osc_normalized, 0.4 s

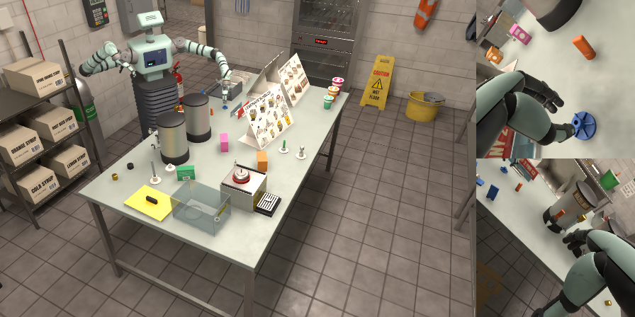R 382 -311 324, -1 0 -100, 87 50 -1, 81, tips 13 -25 95, 18 104 95, 3 105 97. L 645 302 61, 0 0 -100, -84 55 0, 27, tips 13 -20 104, 18 -59 106, 4 -59 105. Base. Camera 2649 -882 1314, -66 43 -61, 55 84 0

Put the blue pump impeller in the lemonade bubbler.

[-0.002, 0.000, 0.001, 0.000, 0.000, 0.000, -1.00, 0.000, 0.000, 0.000, 0.000, 0.000, 0.000, 0.000, 0.000, 0.000, -0.001, -0.001, -0.038, 0.008, 0.002, -0.003, 0.33, 0.000, 0.000, 0.000, 0.000, 0.000, 0.000, 0.000, 0.000, 0.000, 0.000, 0.000, 0.000]
